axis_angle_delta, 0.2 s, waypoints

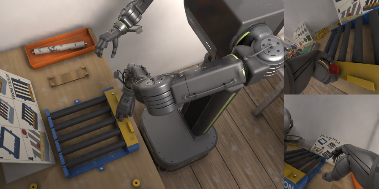R 398 -203 981, 43 51 -75, 86 2 51, 50, tips 12 8 105, 20 70 106, 5 71 105, -9 33 56, -18 33 50. L 419 28 879, 0 0 -100, -70 -71 0, 26, tips 12 -21 104, 20 -59 105, 5 -59 104, -8 -34 54, -18 -33 48. Base. Camera 601 460 1905, -25 -41 -88, -91 41 7

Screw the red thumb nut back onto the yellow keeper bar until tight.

right position: 0.0 0.0 0.0; rotation: -1.00 -0.09 0.00 0.1; gripper: 5.0; thumb: 0.0 0.0 0.0; index: 0.0 0.0 0.0; ring: 0.0 0.0 0.0; little: 0.0 0.1 0.0
left position: 0.0 0.1 0.0; rotation: 0.00 0.00 -1.00 16.7; gripper: 1.0; thumb: 0.6 -3.9 -2.1; index: -0.3 2.2 -0.8; middle: 0.0 1.8 -0.7; ring: 0.0 0.0 -0.2; little: 0.1 0.0 -0.1
base: 0.0 0.0 0.0
